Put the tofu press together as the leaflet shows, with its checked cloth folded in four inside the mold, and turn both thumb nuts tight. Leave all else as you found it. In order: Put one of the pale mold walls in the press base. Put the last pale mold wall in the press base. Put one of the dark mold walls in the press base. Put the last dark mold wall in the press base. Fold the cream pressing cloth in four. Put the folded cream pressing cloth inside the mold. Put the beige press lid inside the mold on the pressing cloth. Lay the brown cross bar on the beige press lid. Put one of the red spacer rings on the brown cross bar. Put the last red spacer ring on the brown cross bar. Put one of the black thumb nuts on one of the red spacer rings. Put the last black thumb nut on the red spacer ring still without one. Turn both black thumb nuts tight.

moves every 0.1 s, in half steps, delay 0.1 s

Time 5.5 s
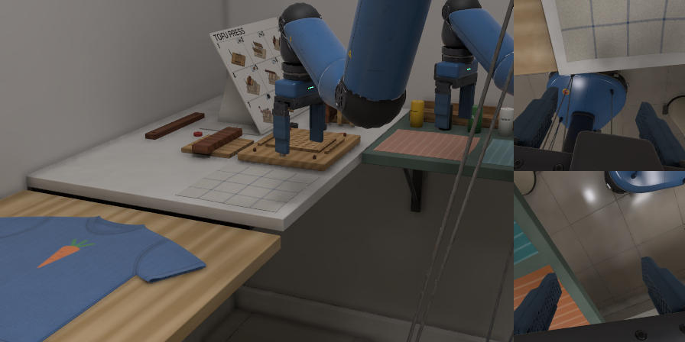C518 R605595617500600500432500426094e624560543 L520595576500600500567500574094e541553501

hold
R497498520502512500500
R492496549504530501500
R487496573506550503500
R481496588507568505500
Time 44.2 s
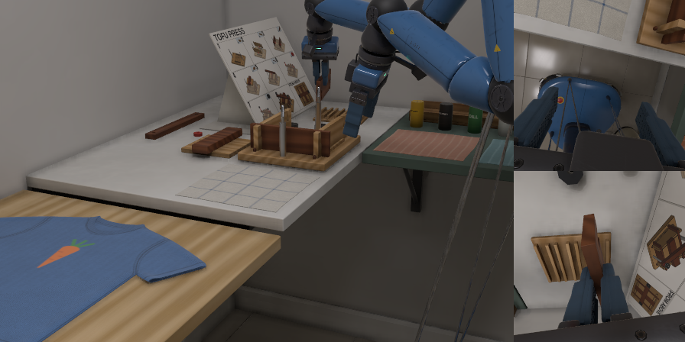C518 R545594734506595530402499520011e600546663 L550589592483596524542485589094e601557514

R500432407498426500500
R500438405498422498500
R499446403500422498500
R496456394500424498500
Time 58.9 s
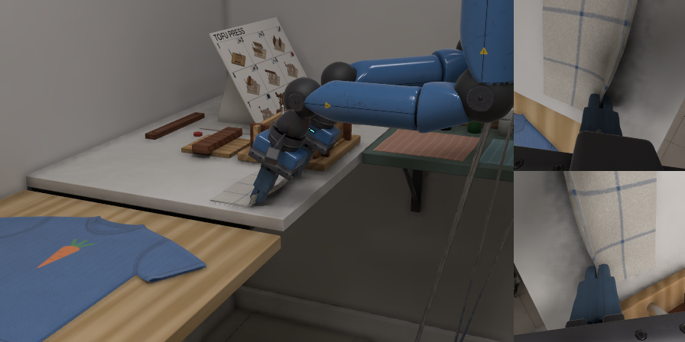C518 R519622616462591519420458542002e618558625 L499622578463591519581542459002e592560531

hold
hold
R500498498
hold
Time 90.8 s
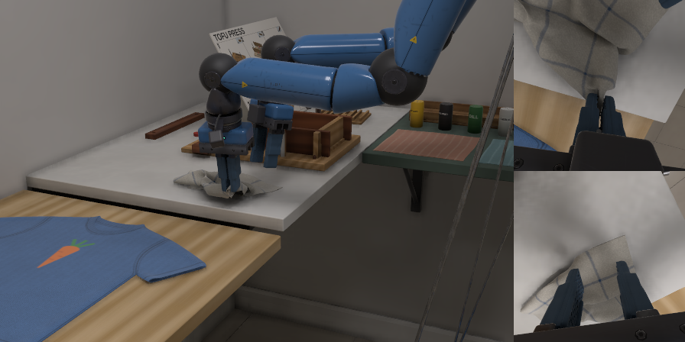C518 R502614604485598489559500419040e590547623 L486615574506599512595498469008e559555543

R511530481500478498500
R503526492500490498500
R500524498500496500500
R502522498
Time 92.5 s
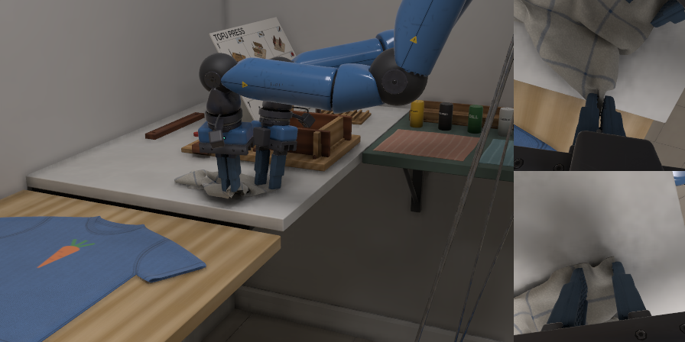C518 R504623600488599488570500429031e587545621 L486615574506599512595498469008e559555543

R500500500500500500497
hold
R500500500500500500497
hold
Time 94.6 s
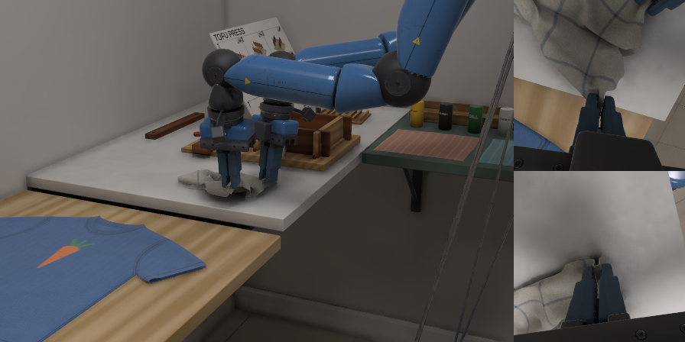C518 R505619602487599489572502431008e589546621 L486612574502599512595502468008e561555542

R516442529511490508500 L514444500503506523500
R514440526513490510500 L514440500502506525500
R514438524515490510500 L514438500504506527500
R515432520520490513500 L514434498506504529500
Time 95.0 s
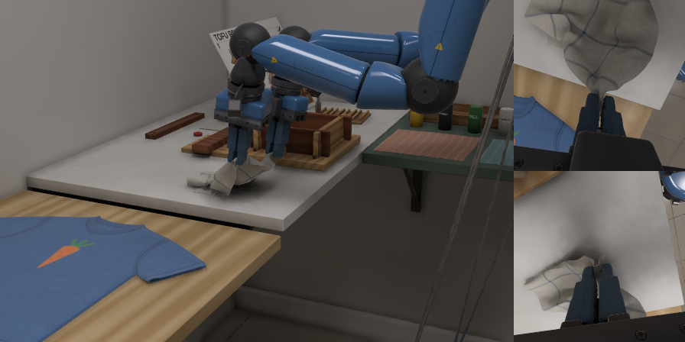C518 R509606608481598497577513437008e597551623 L490599575484598515591520464008e571558540

R518426517524490518500 L515432496506504529500
R520420513523492522500 L519434493506504529500
R522418513525494524500 L524438489506502527500
R523426508523494522500 L528450490505502523500
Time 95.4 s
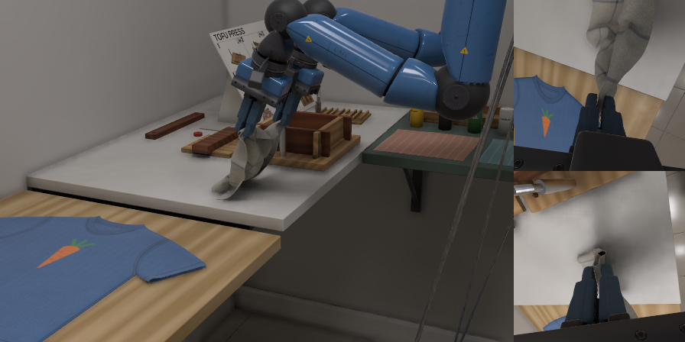C518 R513589611467594511577534446008e606554623 L494585573464591520583541463008e583560535

R526440502519494521500 L526462492505502521500
R527452498517496519500 L526470490507502519500
R527460494515498519500 L528472488507500517500
R532468489511498518500 L528474486506500515500
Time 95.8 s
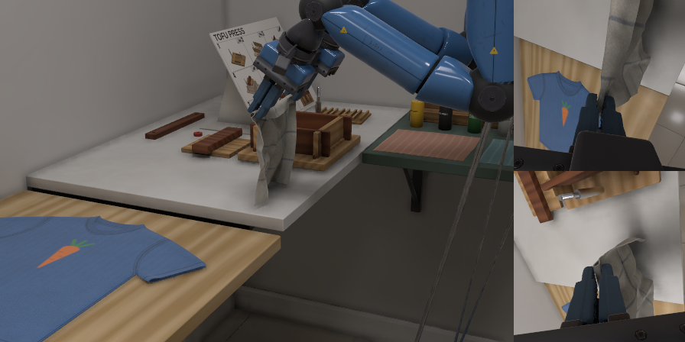C518 R518577611452585523572553455008e615557623 L500576571450583525575556464008e596560531

R537474485509498518500 L530476486506500515500
R535478483510500516500 L530480486508500515500
R529482484508500513500 L526484488506500513500
R518490491503500509500 L515492492
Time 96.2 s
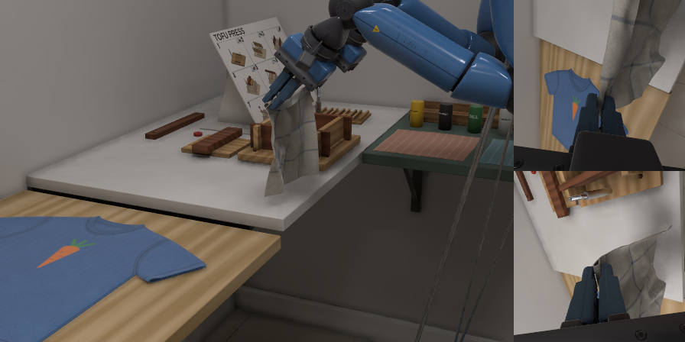C518 R526571608442576529565565460008e624559624 L506571568441576529568565467008e609557526

hold
hold
hold
hold
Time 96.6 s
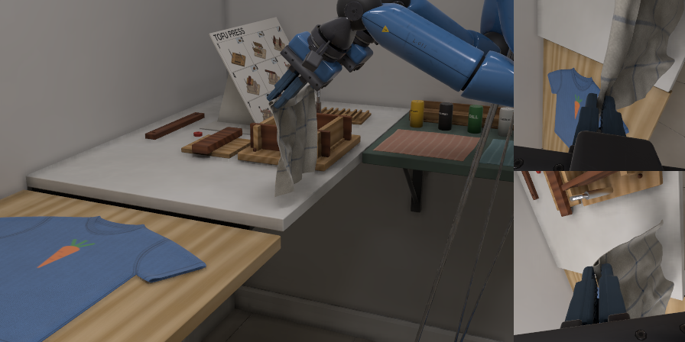C518 R527570607440574529563567461008e627559625 L507571567440575529567567467008e613556525

hold
hold
hold
R491520503499500496500 L491520503499500496500
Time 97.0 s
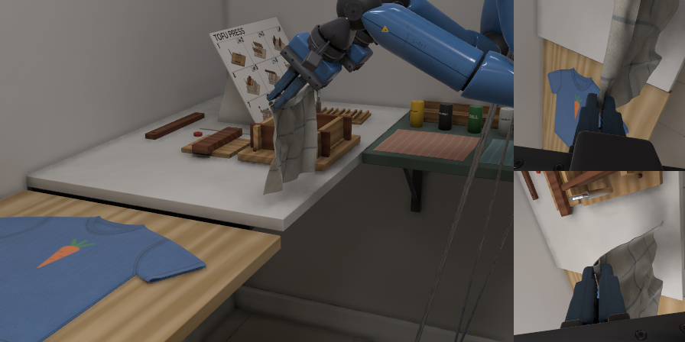C518 R528570607440574529563567461008e627559625 L507571567440575529567567467008e613556525

R485540506497500491500 L483538507497500491500
R480544509495500491500 L478546509495500491500
R478542511495500491500 L476546511495500491500
R474544514496500489500 L474542514495500491500
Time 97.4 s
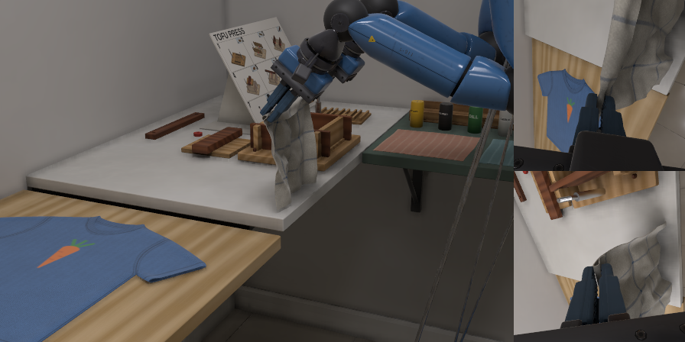C518 R524578609444578527567562459008e626559625 L504579569444578527571562466008e609557526

R467544517496500489500 L469540516496500489500
R463542519495500491500 L467540515496502489500
R463540519495500491500 L465540517495502491500
R463538519495500491500 L465540517495500491500
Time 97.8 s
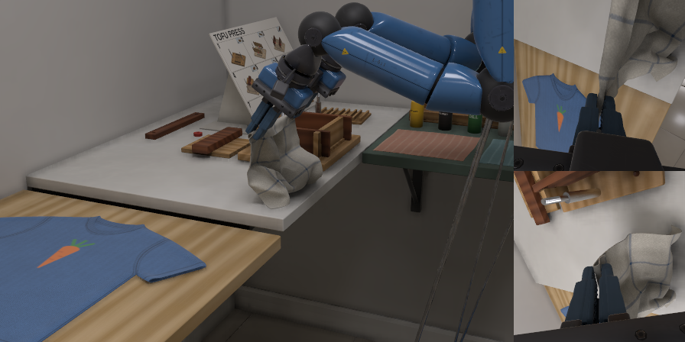C518 R517588613451583525572555457008e620558624 L497588572451583525575555463008e599559529

R465536517495500491500 L467538517495500491500
R467536517495500491500 L467538517495500491500
R467536517495500491500 L467538517495500491500
R469532516495500491500 L467532515495500491500
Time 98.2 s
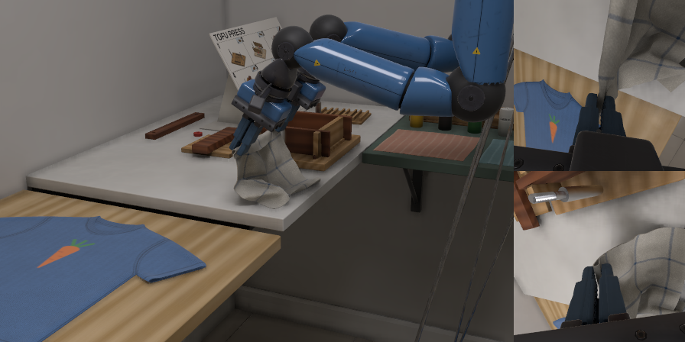C518 R509597617457588521575548455008e612556623 L489597576457588521578548461008e588560533

R476528514497500493500 L472524512497500493500
R486516510499500496500 L485514508499500496500
hold
R502498498
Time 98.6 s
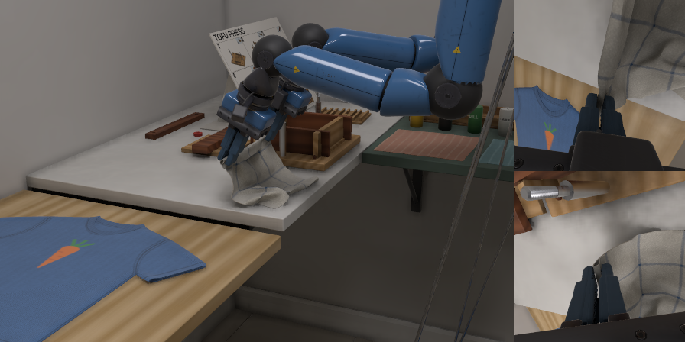C518 R504602620461590520577543454008e605554624 L484602579461590520581544460008e580560537

hold
hold
hold
R483502507 L481500507
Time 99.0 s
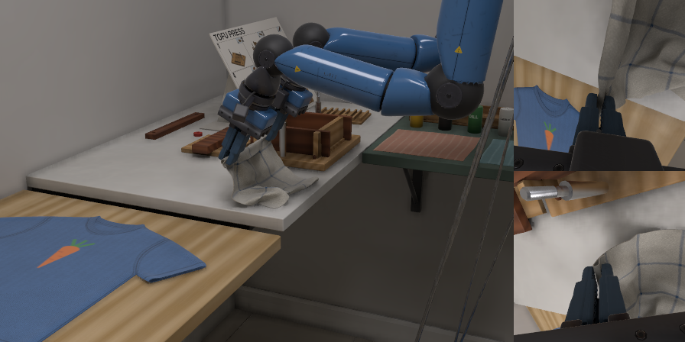C518 R504602619461590520577544454008e605554624 L484602579461590520580544460008e580560537

R468502513 L465502515
R459500518 L459504518
R459502520 L457504518
R459502520 L455500517
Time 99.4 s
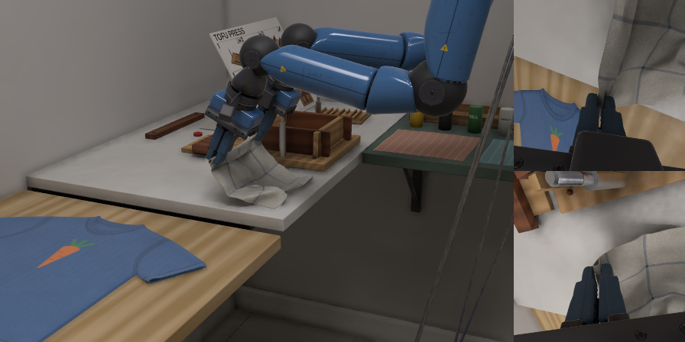C518 R497602623461590520577543454008e600552624 L477603582461590520581544460008e574559539

R461500520 L457500518
R459500520 L461500518
R461502520 L461500518500498500500
R463502519 L463500519
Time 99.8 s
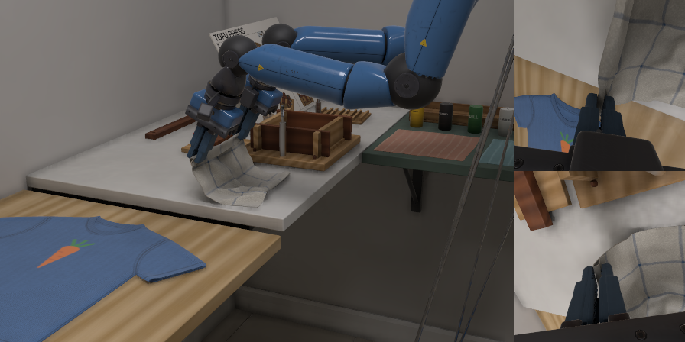C518 R488603627461590520577543454008e591548624 L467603586461590520581544460008e565557543

R467502515 L467500517
R481500507 L482500509
L495498503
hold
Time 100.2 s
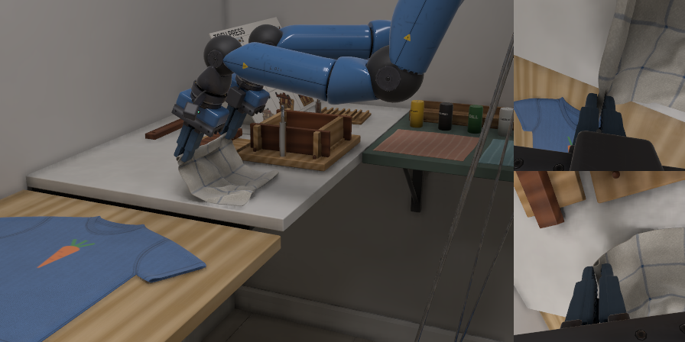C518 R482603630461590520577543454008e584543625 L461603589461590519581544461008e558554546

hold
hold
hold
R511478496500500502500 L511478496502500502500
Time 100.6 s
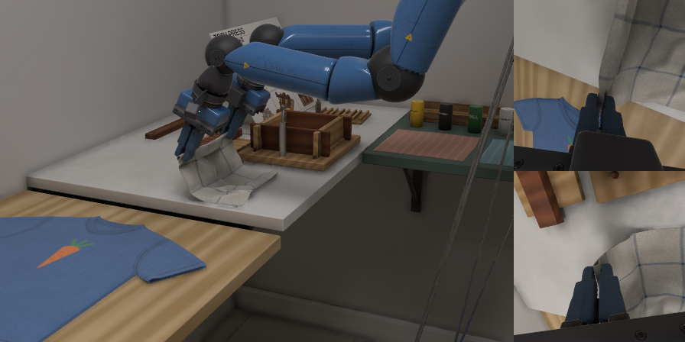C518 R482603630461590520577544454008e585544625 L462603589461590519581544461008e558554546

R522454489501498504500 L524454489501500504500
R533434485503498505500 L535436481501500504500
R541422482503500507500 L542424478503500505500
R543416482503502507500 L544418478503500507500
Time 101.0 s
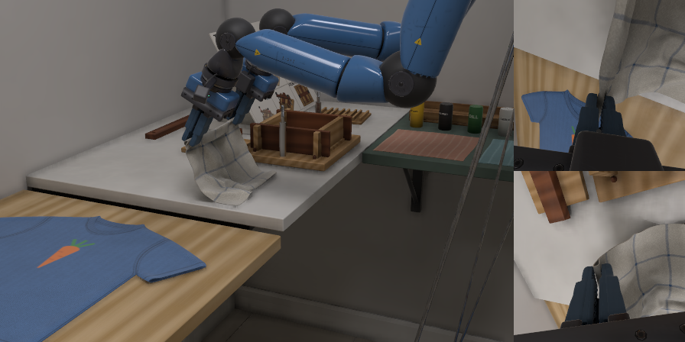C518 R487592627458588520576547455008e590547625 L467592586458588521580547461008e563556544

R543416482503500507500 L543418480503500507500
R539424482503500507500 L541426480503500507500
R539436480503500505500 L541436480503500507500
R544444478503500507500 L546446479503500507500
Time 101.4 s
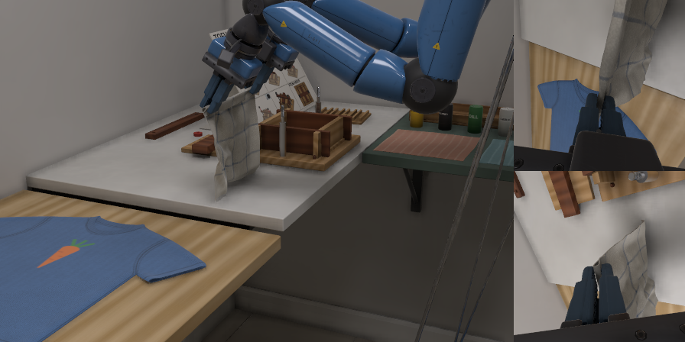C518 R497575623453586522574552456008e598551623 L477575581453585523577552463008e571558541

R548452477503500507500 L548454477503500507500
R550464477505502507500 L550462475503502507500
R550472477505502507500 L548472475503500507500
R543484480503500507500 L541482480503500507500
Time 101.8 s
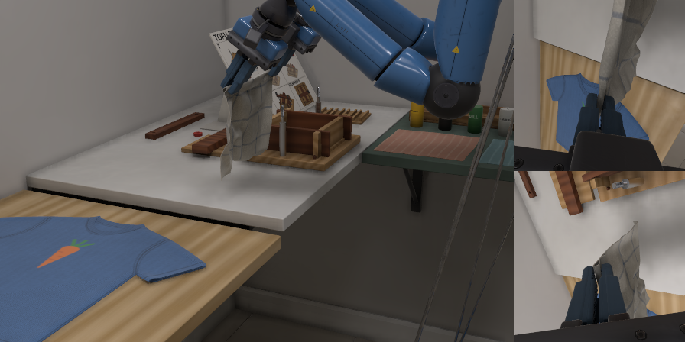C518 R508565618449582525570557457008e605554622 L488565576449582525574557464008e579560537

R537492483501500504500 L535490485503500505500
R535498485501500504500 L533496485501500504500
R535500485 L531500484501500504500
R535500483502500502500 L533502485
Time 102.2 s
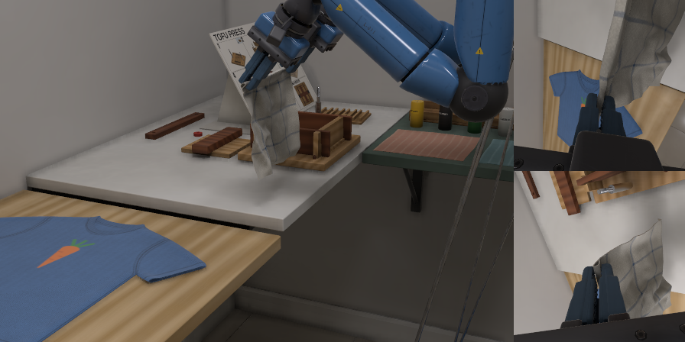C518 R516563614445580526568560458008e613556622 L496563572445579527571561465008e589560533

R535500481503500505500 L535500483502500502500
R535502483 L535500483502500502500
R530502486502500502500 L531502484502500502500
R517502493 L517502493
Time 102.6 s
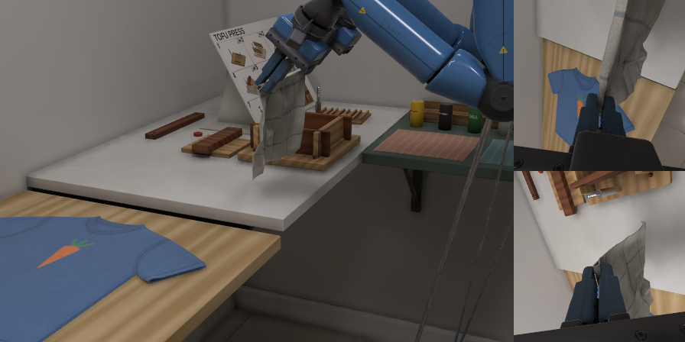C518 R524564610444578527567563459008e619558622 L503563568444578528570563466008e599559530

R504500499
hold
hold
L500500498
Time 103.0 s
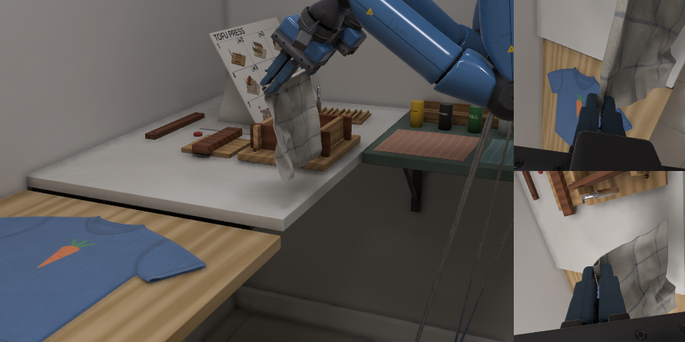C518 R525564609443578527566563460008e621558622 L504564568444578528570563466008e603559528

hold
hold
hold
R493518505498500498500 L493518505
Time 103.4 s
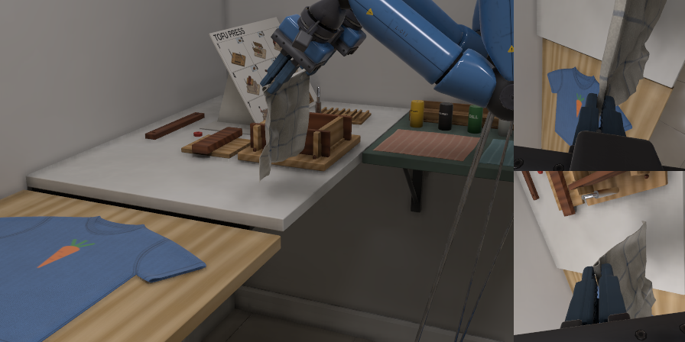C518 R525564609443578527567563460008e621558622 L505564567444578528570563466008e603559528

R485536508497500495500 L484536510498500498500
R478540511497500495500 L478540511497500493500
R472538514499500494500 L472536514497500493500
R463534515497500493500 L463534517497500493500
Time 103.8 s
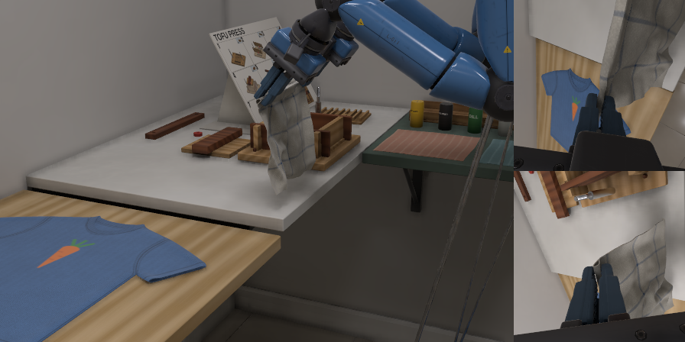C518 R521571611446580526568560458008e621558623 L501571569446580527572560465008e601559529

R459532518497500493500 L459532520497500493500
R457532520497500493500 L456532522497500493500
R457534520497500495500 L459534520497500493500
R459536518497500495500 L459536518497500495500
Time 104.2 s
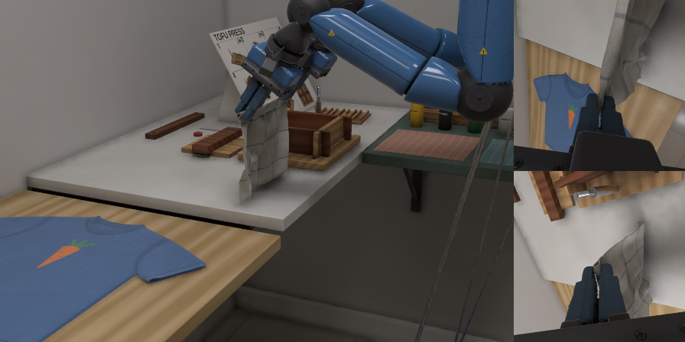C518 R512579615450583524571555457008e614557623 L492579574450583525575556464008e591560532

R459538518497500493500 L459538518497500495500
R461540520497500493500 L459538518497500493500
R461540520497500495500 L459538518497500493500
R459540520497500495500 L459540520497500493500
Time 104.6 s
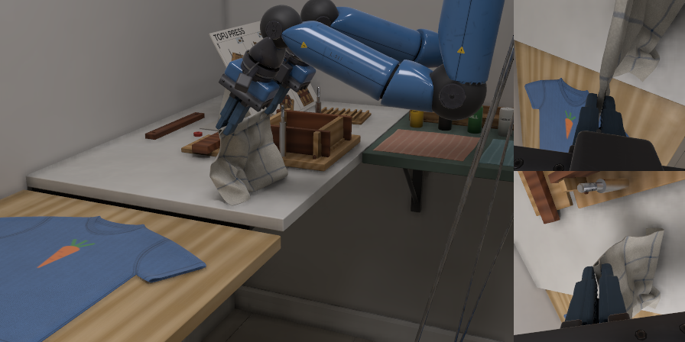C518 R503588620454586522574551456008e607555623 L482587578454586522577551462008e582560536

R459540520497500493500 L461542520497500493500
R461540520497500493500 L461540520499500496500
R462540521497500495500 L461538520499500496500
R467534517497500495500 L465534517497500495500
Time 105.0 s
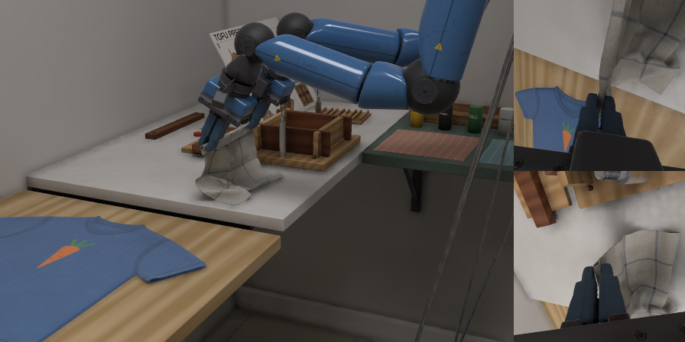C518 R494597625459589520576546454008e598551624 L473597583458588521579547461008e572558540

R472526514499500496500 L474526510497500495500
R485514506 L487514506
hold
hold
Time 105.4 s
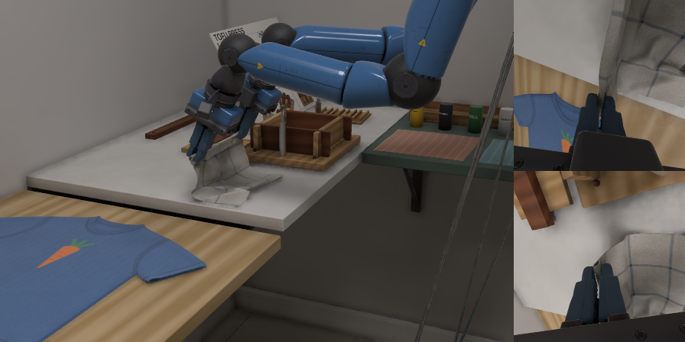C518 R489602627461590519577544454008e591548625 L468602585461590519581544460008e565557543

hold
R500498500 L500498500
L498500500
R498494502 L496494499
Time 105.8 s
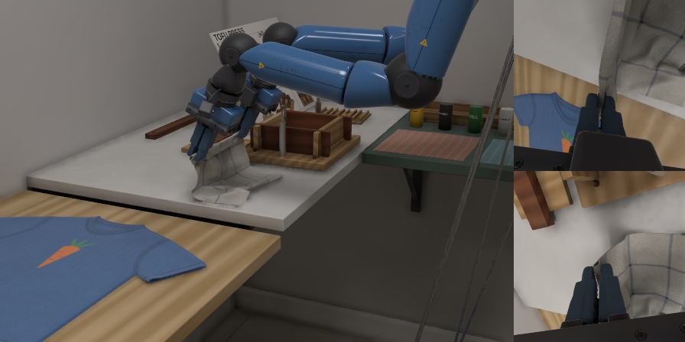C518 R489602627460590519577544454008e591548625 L468602585460590519580544460008e565557543

R493474503 L493472503
R489450504500500502500 L489448506502500502500
R487432508 L484430510
R482424511502500502500 L480422511502500502500
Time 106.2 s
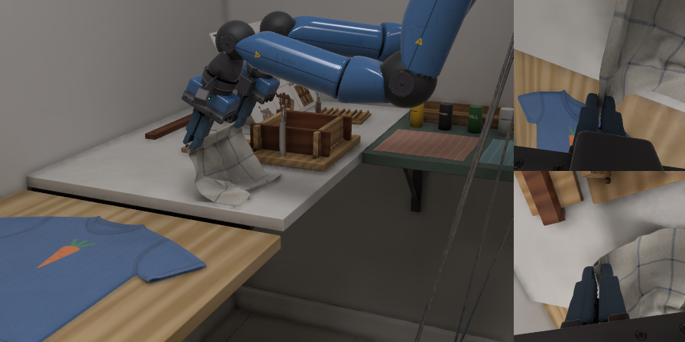C518 R487594628460590519577544454008e590547625 L466594586460589520580545461008e563556544

R476422513 L478422511502500502500
R474428510502500502500 L480430509502500502500
R479438507502500502500 L480440509502500502500
R481448507502500502500 L480450509502500502500
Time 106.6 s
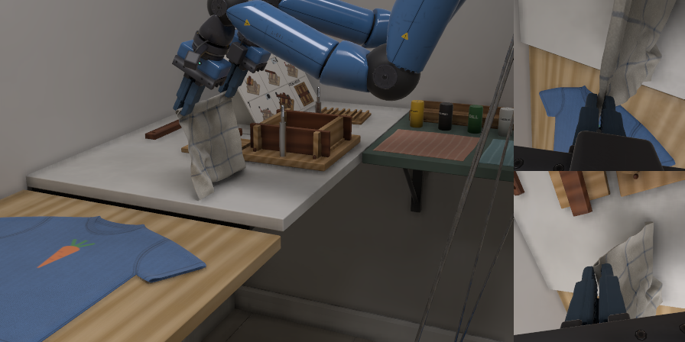C518 R482578630458589520576546455008e585544625 L462577588458588521579547461008e557553547

R478452511501500504500 L480454511501500504500
R478456513501500504500 L478456511
R478462513502500502500 L478462511502500502500
R482472509502500502500 L482472509502500502500
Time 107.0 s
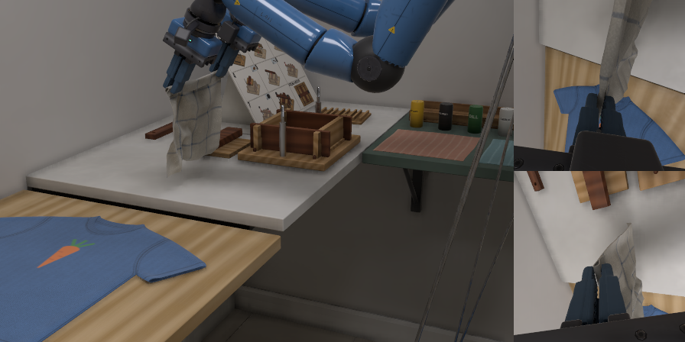C518 R477568633456587521575549455008e580540626 L457567591456587522578549462008e550550549

R491484505 L489486504
hold
hold
L502498500
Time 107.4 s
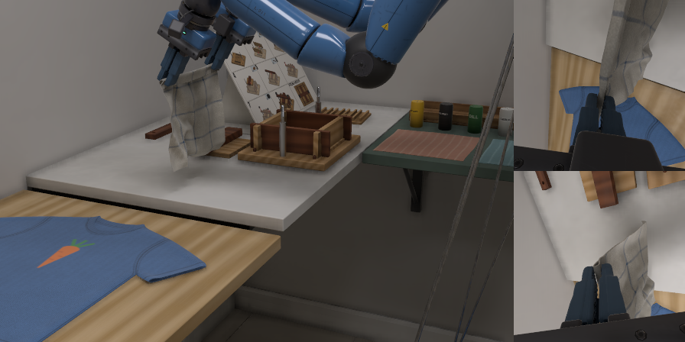C518 R475565634455587521575550456008e578538626 L455565592455587522578550462008e548549551

hold
hold
L502498502
hold
